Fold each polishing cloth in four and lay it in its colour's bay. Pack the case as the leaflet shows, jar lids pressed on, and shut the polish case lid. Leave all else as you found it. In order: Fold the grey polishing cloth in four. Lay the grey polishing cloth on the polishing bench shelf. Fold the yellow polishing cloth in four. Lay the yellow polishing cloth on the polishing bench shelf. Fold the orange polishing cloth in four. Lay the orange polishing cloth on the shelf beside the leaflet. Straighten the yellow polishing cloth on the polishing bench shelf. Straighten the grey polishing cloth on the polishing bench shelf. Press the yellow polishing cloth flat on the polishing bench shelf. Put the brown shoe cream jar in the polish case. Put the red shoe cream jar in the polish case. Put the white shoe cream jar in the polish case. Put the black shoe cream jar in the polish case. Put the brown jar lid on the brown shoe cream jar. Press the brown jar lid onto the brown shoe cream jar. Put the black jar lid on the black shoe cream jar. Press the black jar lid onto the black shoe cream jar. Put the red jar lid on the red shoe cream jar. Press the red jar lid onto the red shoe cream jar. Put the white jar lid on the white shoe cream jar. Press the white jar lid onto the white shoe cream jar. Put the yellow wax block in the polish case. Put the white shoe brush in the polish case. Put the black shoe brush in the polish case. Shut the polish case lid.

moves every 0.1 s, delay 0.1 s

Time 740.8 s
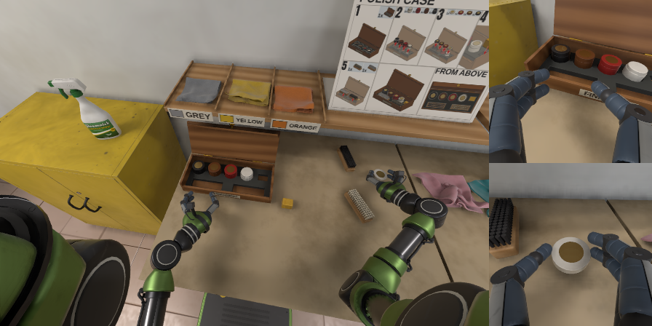C553 R641668363526539588596484478049t500467646i512531647m488533647e578652255 L460659332492532594600500508056t500537645i512464647m488464647e448634192

R463486492500494500500
R462489493500493500500
R461491494500493500500
R460492495501493500500
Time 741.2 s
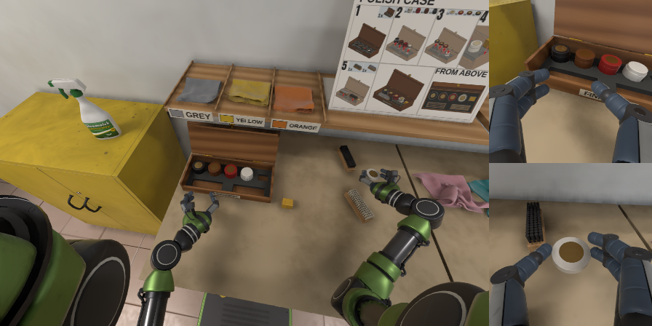C553 R630664361521539590598484484049t500467646i512531647m488534647e572654251 L460659332492532594600500508056t500537645i512464647m488464647e448634192

R459493495501493500500
R459493495500493500500
R460493496500493500500
R460493496500493500500
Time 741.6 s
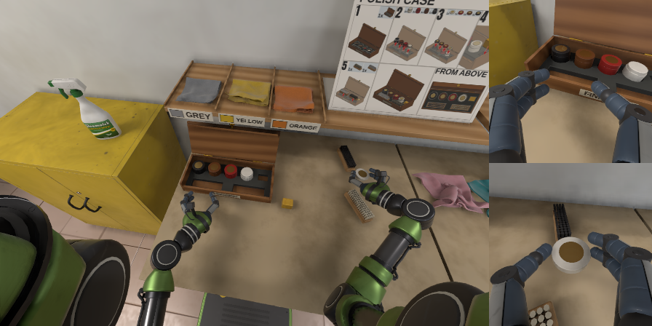C553 R617661359514539591598484492049t500467646i512531647m488534647e567655248 L460659332492532594600500508056t500537645i512464647m488464647e448634192

R460493496500493500500
R460494495500493500500
R460495495500493500500
R459496496501493500500
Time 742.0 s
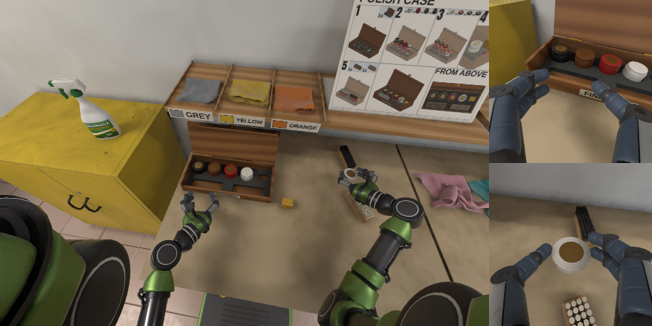C553 R604659358507539592599484499049t500467646i512531647m488534647e562656244 L460659332492532594600500508056t500537645i512464647m488464647e448634192

R459496497501493500500
R459497497500493500500
R460497498500493500500
R460498498500493500500
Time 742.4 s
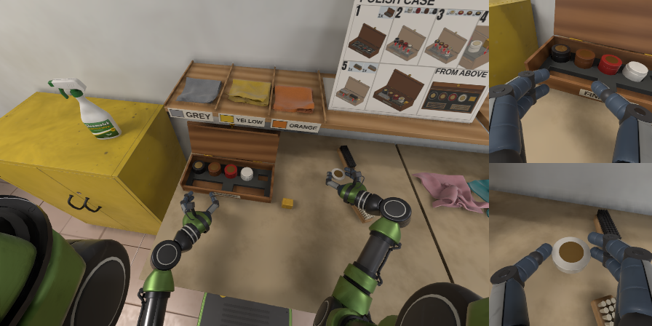C553 R591658357500539592599484506049t500467646i512531647m488534647e558656240 L460659332492532594600500508056t500537645i512464647m488464647e448634192

R461499498500493500500
R460499498500493500500
R459498498500493500500
R459498498500493500500
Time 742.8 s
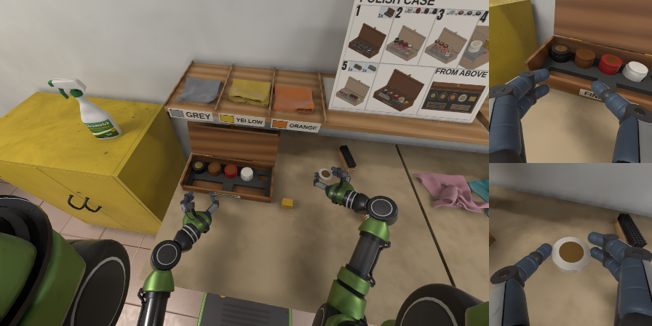C553 R578658356494539592598484514049t500467646i512531647m488534647e556656237 L460659332492532594600500508056t500537645i512464647m488464647e448635192

R459498498500493500500
R459498498500493501500
R459498498500493501500
R460498498501493500500
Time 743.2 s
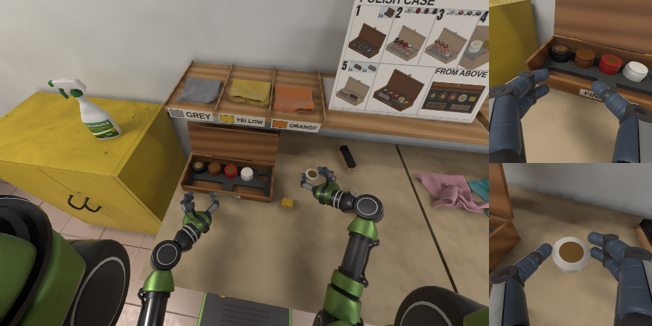C553 R564658356487540591596484521049t500467646i512531647m488534647e555656234 L460659332492532594600499508056t500537645i512464647m488464647e448635192

R461498499501493500500
R462498500500493500500
R462499501500493500500
R461500502500493500500
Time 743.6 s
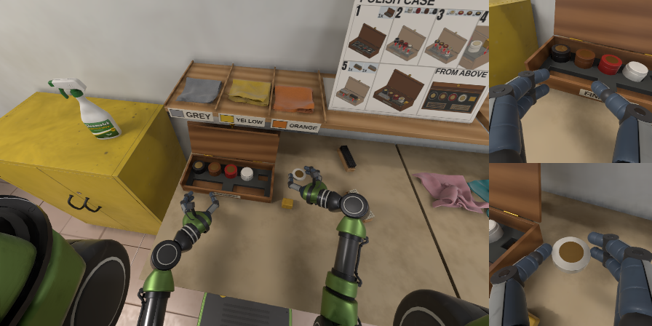C553 R552657356480539590595484528049t500467646i512531647m488534647e555656232 L460659332492532594600499508056t500537645i512464647m488464647e448634192

R460500504500494500500
R460500505500494501500
R460500506500494501500
R460501506500493500500
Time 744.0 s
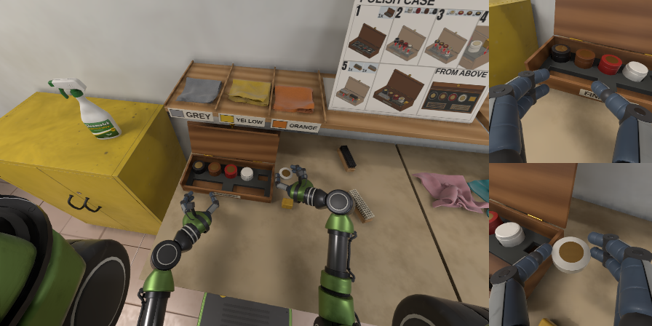C553 R539657357474539588593484534049t500467646i512531647m488534647e555656232 L460659332492532594600499508056t500537645i512464647m488464647e448634192

R460501507500493500500
R460501507500493500500
R460501507500494500500
R460502507500494500500
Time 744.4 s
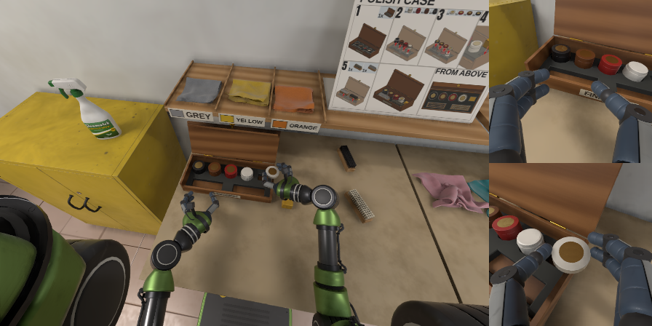C553 R527657359469539586590484540049t500467646i512531647m488534647e556656236 L460659332492532594600499508056t500537645i512464647m488464647e448634192

R460504507500494500500
R461507508500494500500
R463508510500495500500
R468509511500496500500
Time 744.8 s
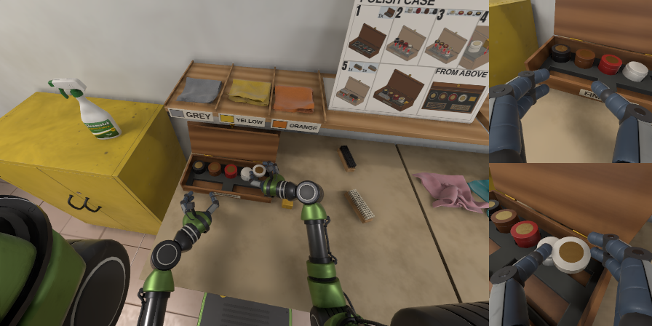C553 R514659361463539584587484546049t500467646i512531647m488534647e556656240 L460659332492532594600499508056t500537645i512464647m488464647e448634192

R474509510500497501500
R482506507
hold
R496501501501499500500
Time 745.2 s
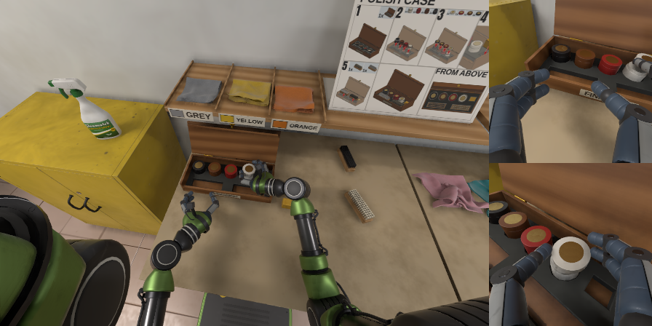C553 R503662365459539582585484550049t500467646i512531647m488534647e555656245 L460659332492532594600499508056t500537645i512464647m488464647e448634192

hold
hold
hold
hold
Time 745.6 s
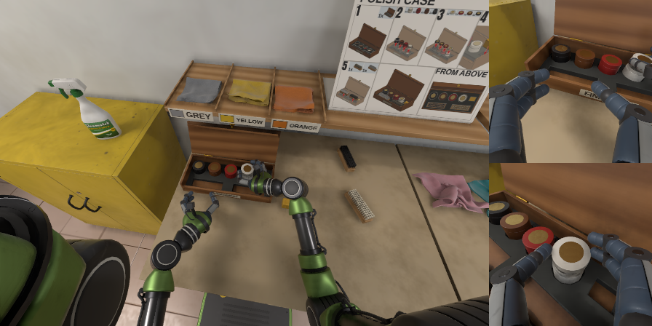C553 R502662365459539582585484550049t500467646i512531647m488534647e555656245 L460659332492532594600499508056t500537645i512464647m488464647e448634192

hold
hold
R501499499
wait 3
R500501499499500500500
R500502499498500499500
R499503499
R499503499498500499500
R499504499498500499500
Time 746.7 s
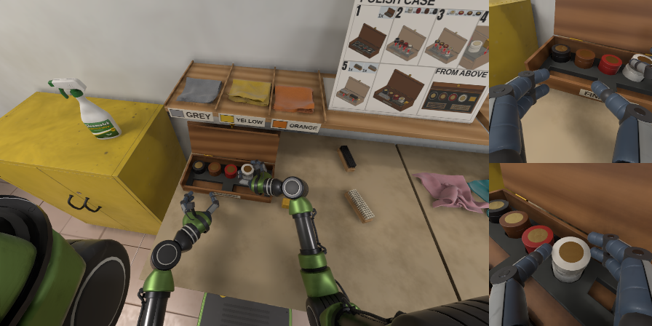C553 R503663365459540582585484550049t500467646i512531647m488534647e555656246 L460659332492532594600499508056t500537645i512464647m488464647e448634192

R500504499498500499500
R500503498
R500503498
R500503499
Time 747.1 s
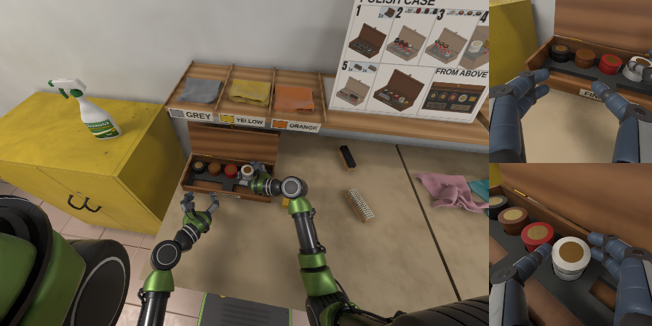C553 R502664365459542581585484551049t500467646i512531647m488534647e555656246 L460659332492532594600499508056t500537645i512464647m488464647e448634192

R500504499
R500504500
R500504499
R500504499
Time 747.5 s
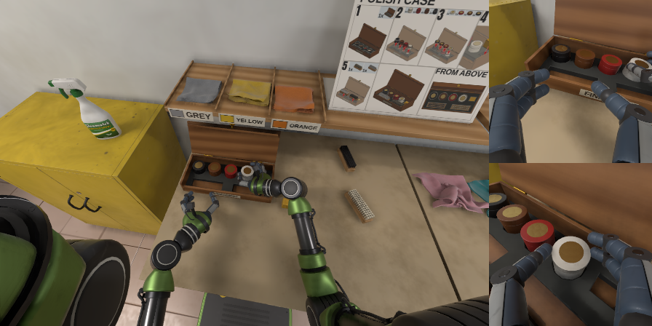C553 R502665365459542581585484551049t500467646i512531647m488534647e555656246 L460659332492532594600499508056t500537645i512464647m488464647e448634192

R500504499
R500504499
R500503500
Rm500498499
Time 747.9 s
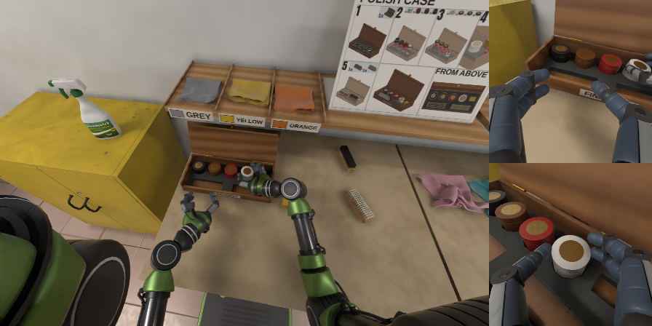C553 R502667365459542581585484551049t500467646i512531647m488534647e555656245 L460659332492532594600499508056t500537645i512464647m488464647e448635192

hold
hold
Rt500501500m500499500
Rt500501500m500500501
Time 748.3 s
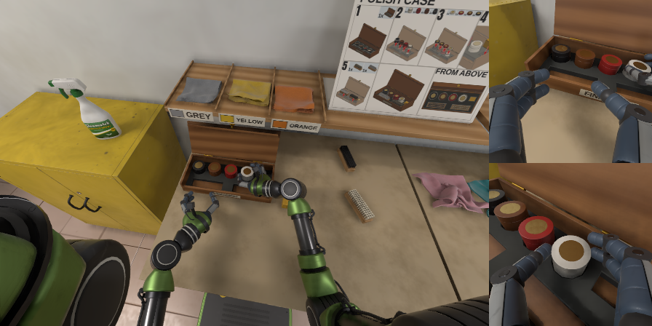C553 R502667365459542581585484551049t500467646i512531647m488533647e555656245 L460659332492532594600499508056t500537645i512464647m488464647e448634192

Rt500498500i500502500m500502501
Rt500497500i500503500m500503500
Rt500495500i500505500m500504500
Rm500502500
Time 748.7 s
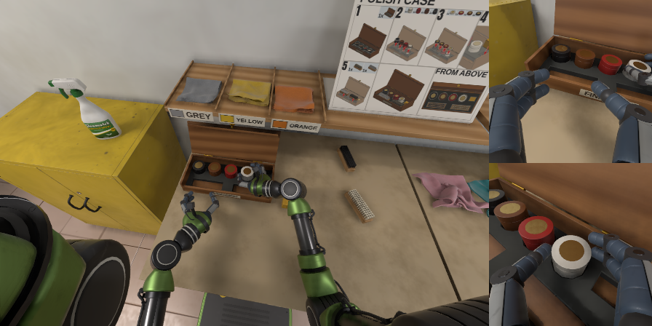C553 R502667365459542581585484551051t500465646i512532647m488535647e555656245 L460659332492532594600499508056t500537645i512464647m488464647e448634192

Rm500501500
Rt500499500i500502500
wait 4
R500496499
R500493499m500499499
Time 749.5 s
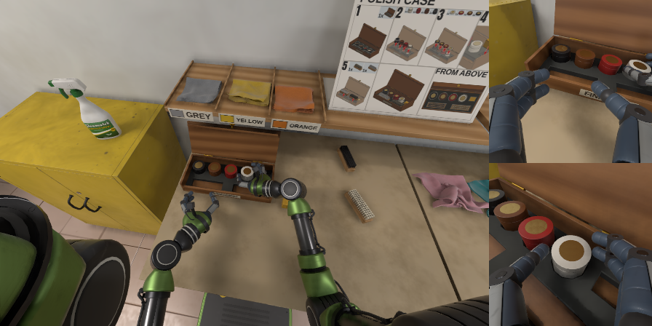C553 R502667365459542581585484551058t500462646i512536647m488537647e555656245 L460659332492532594600499508056t500537645i512464647m488464647e448634192

R500490499
R500489500
R500489499
R500489499
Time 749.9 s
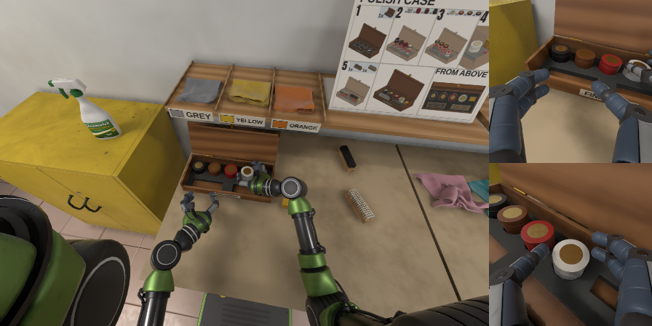C553 R502664365459542581585484551057t500462646i512536647m488536646e555656246 L460659332492532594600499508056t500537645i512464647m488464647e448634192

hold
hold
R500498499
hold
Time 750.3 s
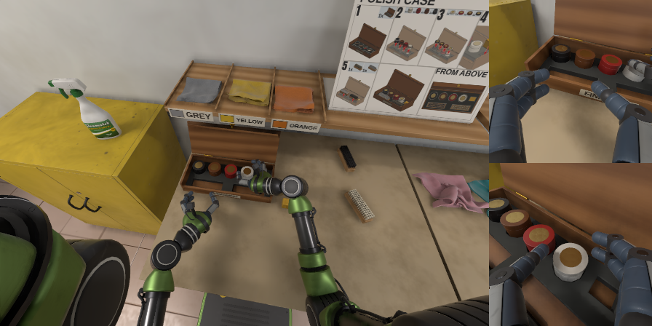C553 R502662365459542581585484551057t500462646i512536647m488536646e555656246 L460659332492532594600499508056t500537645i512464647m488464647e448634192

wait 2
R499499499t500505499i500495500m500495500
R498500499
R497500499t500505500i500495500
R496500499t500505500i500495500m500495500
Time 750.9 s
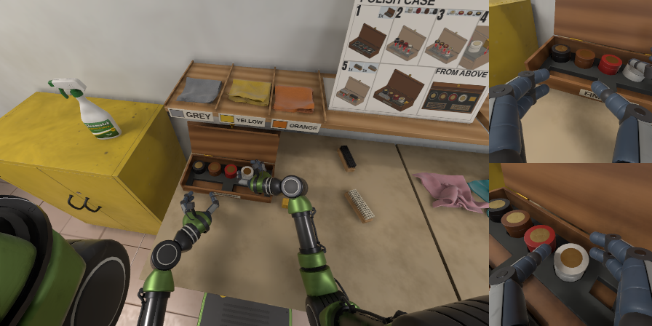C553 R502662365459542581585484551050t500466645i512533647m488533646e555656246 L460659332492532594600499508056t500537645i512464647m488464647e448634192

R496500498t500505500i500495500m500495500
R496500498t500505500i500495500
R496500498t500505500i500495500m500495500
Rt500505500i500495500m500495500
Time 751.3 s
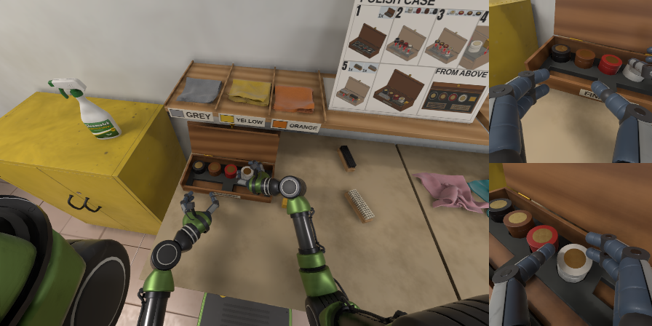C553 R501662364459542581585484551040t500471645i512528647m488528646e555656246 L460659332492532594600499508056t500537645i512464647m488464647e448634192

R498501499t500505500i500495500
R499502499t500505500i500495500m500495500
R499503499t500505500i500495500m500496500
R500504499t500505500i500495500m500496500
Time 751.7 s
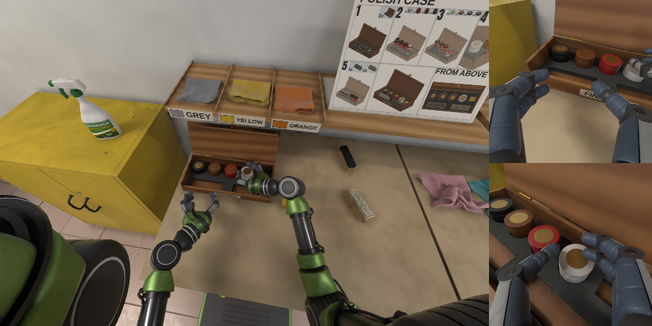C553 R500663364459542581585484551028t500477645i512522647m488523646e555656246 L460659332492532594600499508056t500537645i512464647m488464647e448634192

R500504499t500505500i500495500m500496500
R500505499t500505500i500495500m500496500
R500505500t500505500i500495500m500496500
R500506500t500505500i500495500m500495500
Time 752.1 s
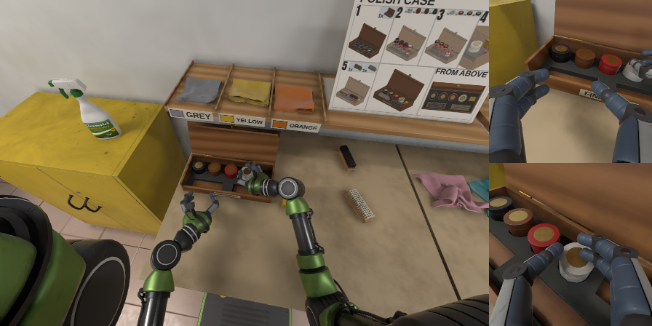C553 R500664364459542581585484551018t500483645i512517647m488520647e555656246 L460659332492532594600499508056t500537645i512464647m488464647e448634192

R500507499t500505500i500495500
R500507499t500505500i500495500m500494500
Rt500505500i500495500
R500507500498500500500t500505500i500495500m500494500
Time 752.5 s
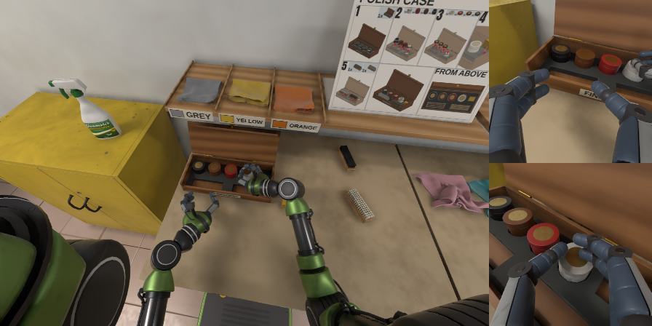C553 R500664365460541582585484550010t500488645i512512647m488519647e555656246 L460659332492532594600499508056t500537645i512464647m488464647e448635192

Rt500505500i500495500m500493499
Rt500504500i500495500m500493499
Rm500492499
hold
hold
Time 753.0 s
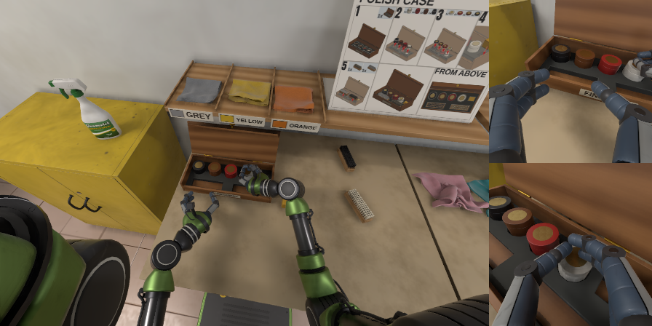C553 R501663363460541582585483550000t500494646i512505647m488517648e555655244 L461657331493532594600499507056t500537645i512464647m488464647e448633191

Rm500492499
R499507500
R499504500m500491499
R499501500
R499498500m500490498
R499495499m500489498
Rm500490498
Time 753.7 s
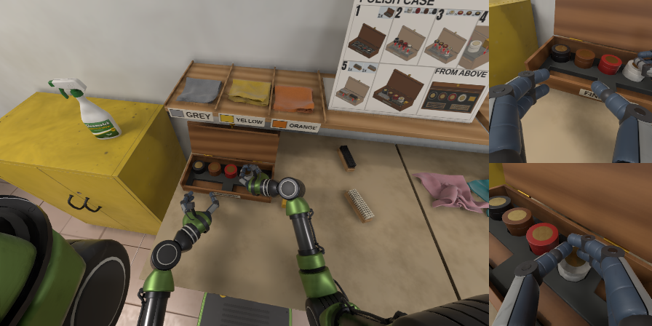C553 R500664365460542581585483550000t500494646i512505647m488516649e555656246 L460659332492532594600499508056t500537645i512464647m488464647e448635192

Rt500503499i500497499m500496498
Rt500507497i500494497m500496497
Rt500511495i500491496m500494497
Rt500514492i500488494m500491495
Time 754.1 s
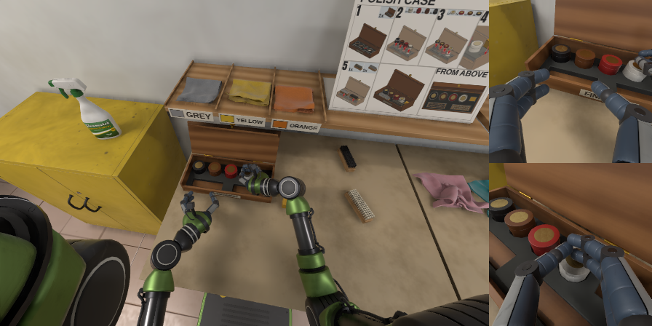C553 R500663364460543581585484551000t500495645i512504647m488506646e555656246 L460659332493532594600499508056t500537645i512464647m488464647e448634192

Rt500514492i500488494m500490495
Rt500512493m500491496
Rt500510495i500491495m500494497
R501499500t500495500i500505500m500506501
R502500501t500474502i500518501m500524502
R504501501t500469502i500532501m500531502
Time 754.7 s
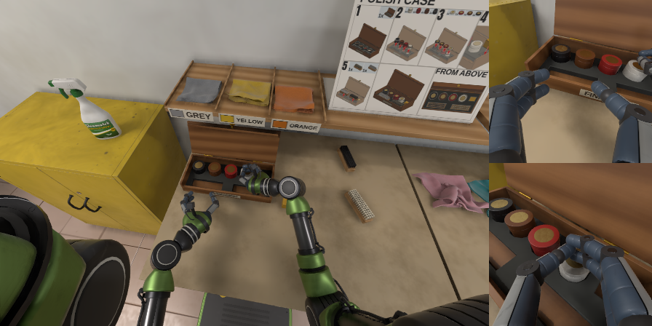C553 R500663364460543581585484551000t500498644i512504646m488505645e555656246 L460659332492532594600499508056t500537645i512464647m488464647e448634192

R505501502t500469502i500529501m500527501
R506501502t500482500i500520500
R505501502
R504501501
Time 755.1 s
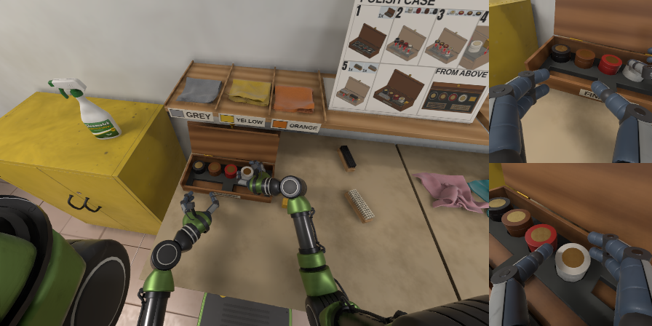C553 R502663365459543581585484551052t500465646i512533647m488534647e555656246 L460659332493532594600499508056t500537645i512464647m488464647e448634192

R503501501
R502503500
R501506500
R500508499
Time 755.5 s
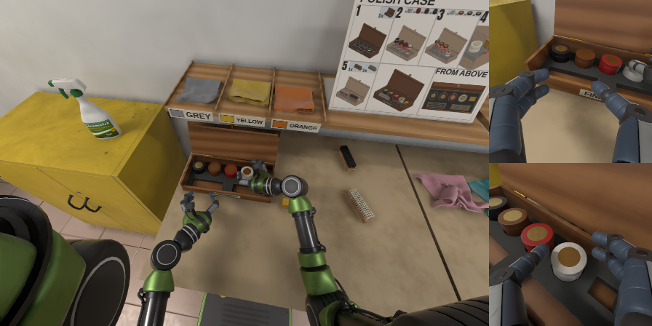C553 R503663365459543581585484551057t500462645i512537647m488537647e555656247 L460659332492532594600499508056t500537645i512464647m488464647e448634192

R500509499
R500508499
R500507499
hold
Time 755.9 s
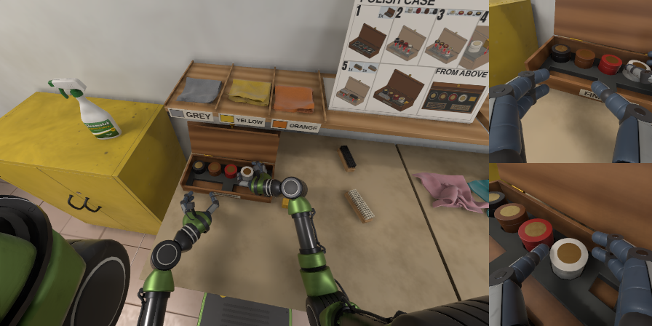C553 R503666365460543581585484551058t500462645i512537647m488537647e555656246 L460659332492532594600499508056t500537645i512464647m488464647e448634192

hold
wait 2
R500500499t500502500i500499500m500499500
R499500499t500504500i500497500m500497500
R499501499t500503500
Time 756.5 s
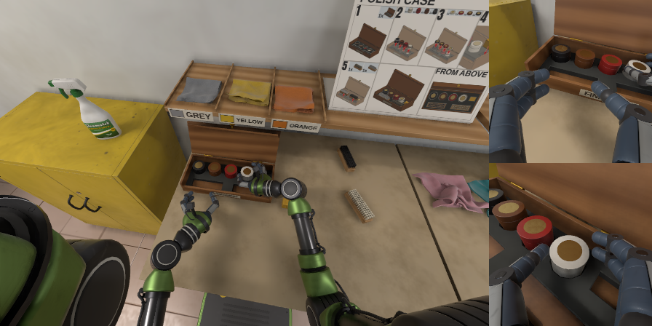C553 R503667365460543581585484551057t500463645i512536647m488537647e555656246 L460659332492532594600499508056t500537645i512464647m488464647e448634192

Rt500503500
Rt500507499i500494499m500494499
Rt500512497i500491498m500491498
Ri500491498
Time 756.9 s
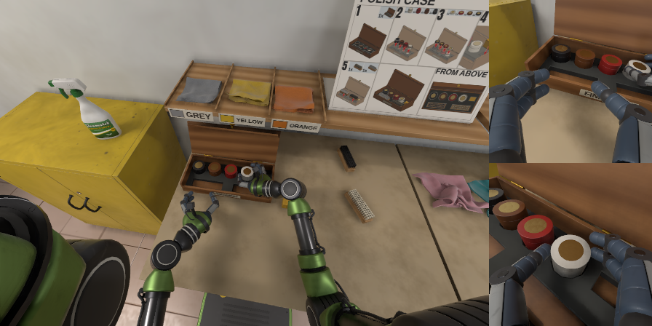C553 R502668365459543581585484551048t500467645i512532647m488533646e555656246 L460659332492532594600499508056t500537645i512464647m488464647e448634192

Rt500507499i500495499m500493499
R500498500t500504500i500500501m500494499
R500497500t500502501i500502501m500495500
R500496500t500501500i500503501m500496500
